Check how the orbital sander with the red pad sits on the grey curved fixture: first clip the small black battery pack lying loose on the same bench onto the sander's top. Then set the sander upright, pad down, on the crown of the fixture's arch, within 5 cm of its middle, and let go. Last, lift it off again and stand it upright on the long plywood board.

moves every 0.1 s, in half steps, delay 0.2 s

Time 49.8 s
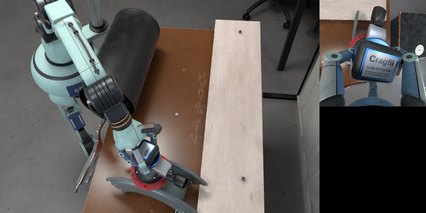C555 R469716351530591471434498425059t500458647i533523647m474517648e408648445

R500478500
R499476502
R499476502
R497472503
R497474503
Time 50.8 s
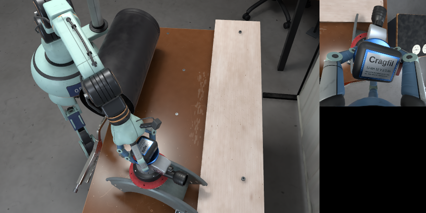C555 R469709351530591471434497425059t500460647i533524647m475518648e407648445

R504490509
R509486517
R516486523499500498500
R521488529
R527492537
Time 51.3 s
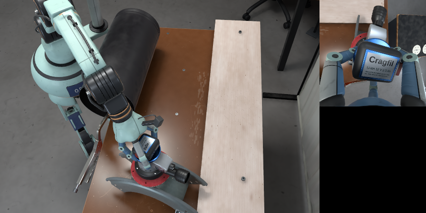C555 R471708353530591471434498425059t500460647i533524647m475518648e408647446

R533494543501500498500
R535496546501498498500
R535496544501496498500
R535496544500496500500
R537498544500494500500
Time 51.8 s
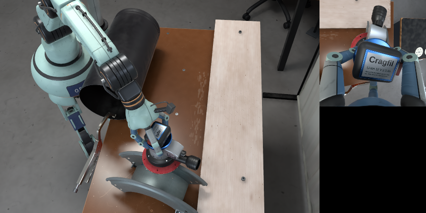C555 R480708363531591471435498424059t500460647i533524647m475518648e410643452

R536500546501494498500
R537498544501494498500
R537498544
R537498544501496498500
R538500542501494498500
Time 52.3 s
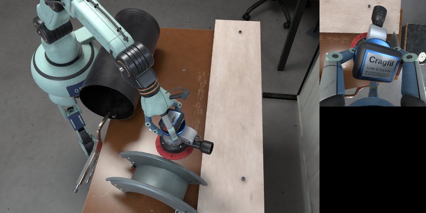C555 R490710375532591473438498421059t500460647i533524647m475518648e413642456

R536502542501494498500
R536504542500494500500
R536502542500496500500
R537502544501496498500
R537504544501494498500
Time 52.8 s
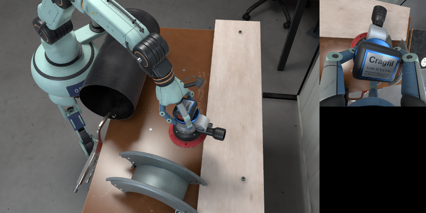C555 R501712386532591475442498418059t500460647i533524647m475518648e417641460

R536504542501494498500
R536504540502494499500
R534506539
R536506542501496498500
R535506544500494500500
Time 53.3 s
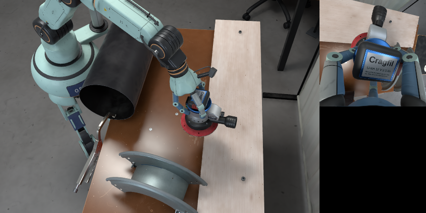C555 R511716397533592478446499416059t500460647i533524647m475518648e421643463

R535506544501494498500
R536510542501494498500
R534512539
R536508540501496498500
R536506540501494498500
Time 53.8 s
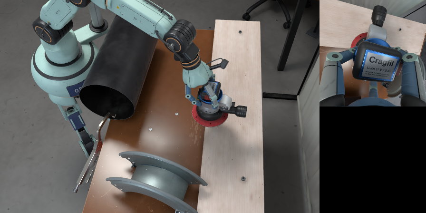C555 R521720409534592479450499413059t500460647i533524647m475518648e427645466

R534508541501494498500
R534510541501494498500
R532510539
R532514539500496500500
R532516539500494500500
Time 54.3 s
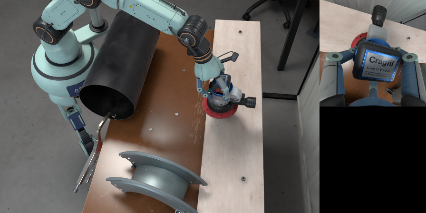C555 R531724419535592482454500411059t500460647i533524647m475518648e433649469

R534520541501494498500
R532518539501496498500
R530520538501494498500
R530524532501494498500
R527528529501496498500
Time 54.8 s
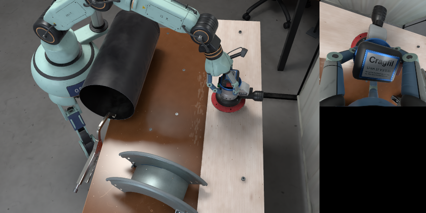C555 R541731430535592483458499409059t500460647i533524647m475518648e439654472

R521528521
R514524515
R508518509
R503512505
R499504502
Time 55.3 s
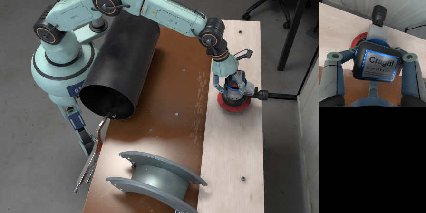C555 R547741436535592485460500408059t500460647i533524647m475518648e445661473

hold
hold
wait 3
R498490501
hold
hold
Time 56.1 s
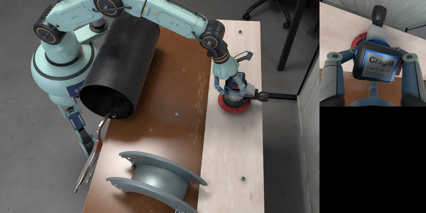C555 R548743436535592485460500408059t500460647i533524647m475518648e446662473

hold
R498494501
R498498501
R498500501
R498502499
R498500499
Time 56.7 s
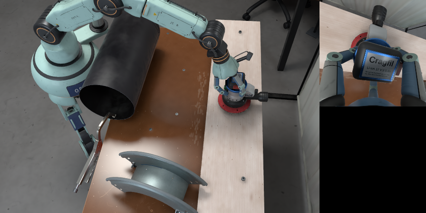C555 R548743436535592485460500408059t500460647i533524647m475518648e446662473

R498500501
R498498501
R498498501
R498498501
R498498501
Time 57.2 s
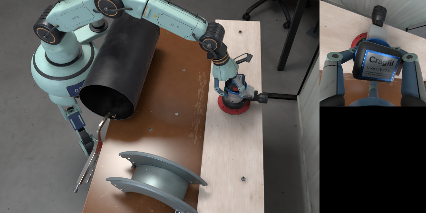C555 R548745436535592485460500408059t500460647i534524647m475518648e447663473

R498500501
R498502501
R498502501
R498504501
R498492501
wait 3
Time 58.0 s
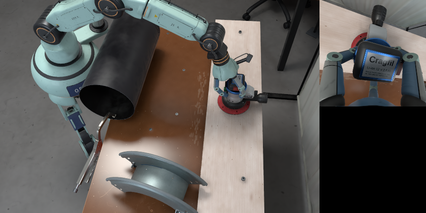C555 R548745436535593485460500408059t500461647i535524647m475518648e447663473

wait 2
R498496499
R498500499
hold
R500502500
hold
Rt500504499
Rt500507498m509489496
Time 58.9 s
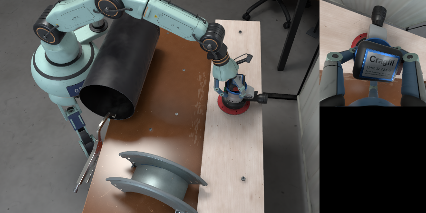C555 R548746436535593485460500408059t500461647i535524647m475518647e447663473

Rt500511497
Rt500517496
Rt500498499i510506500m492505500
Rt500479499i515508500m487507501
Ri515508500m485508502
R499506502500500500500t500479498i515508499m486508501
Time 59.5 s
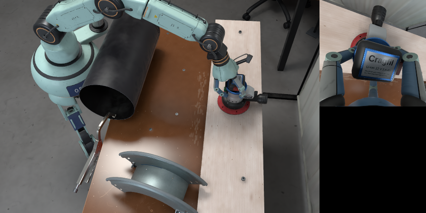C555 R548746436535592485460500408061t500459647i535524647m475518647e447663473

R500506500t500488499i510505499m489505499
Rt500496500i504501499m494502498
Rt500501501i500498500m497500498
Rt500504501m499499499
hold
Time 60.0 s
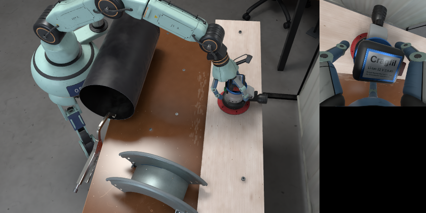C555 R548746436535592485460500408107t500433646i555534647m456527648e447663473

Ri499499500
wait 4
R502502501
hold
hold
hold
R498492499t500493500i508504500m484509500
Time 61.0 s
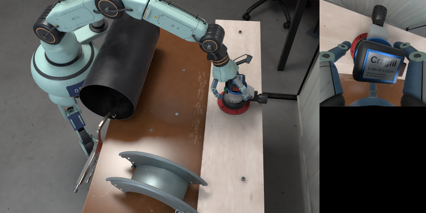C555 R548747436535592485460500408103t500436647i553531647m455526647e447664473

R498482499t500484500i518510500m476514500
R496472501t500486501m477513500
R495462503m487507499
R493452504t500496499
R492444506t500497499
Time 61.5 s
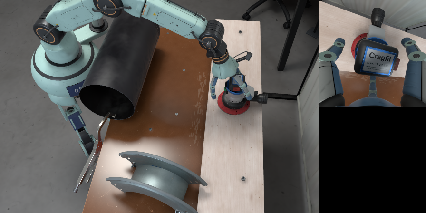C555 R547742436535592485460500408142t500421647i570541647m431540647e446662473

R490440505
R490442505
R488440505
R484442504
R480444505
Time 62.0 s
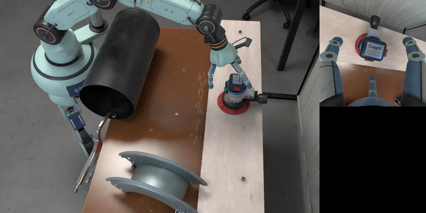C555 R545727438535592485460500408142t500418646i571541647m429541647e442655475

R475446507
R470448510
R466452511
R461456513
R459460517
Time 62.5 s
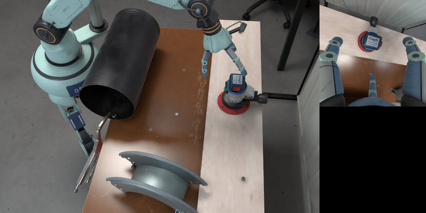C555 R538712440536592485460500408142t500418646i571541647m429541647e435647477

R461468518
R467478513
R476486510
R483490508
R491494504
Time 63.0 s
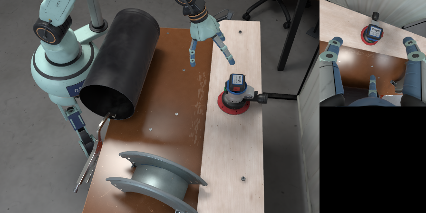C555 R528703443536592484460500408142t500418646i571541647m429541647e424637481

hold
R500500500
hold
hold
hold
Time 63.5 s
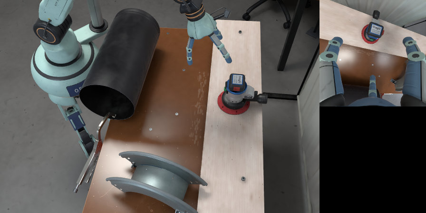C555 R526702444535592485460500408142t500418646i571541647m429541647e422635481

hold
hold
hold
hold
hold
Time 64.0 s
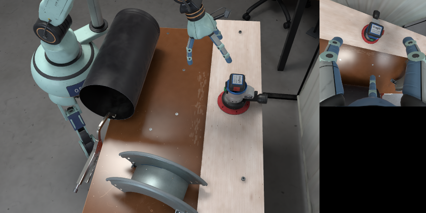C555 R526702444535592485460500408142t500418646i571541647m429541647e422635481

done
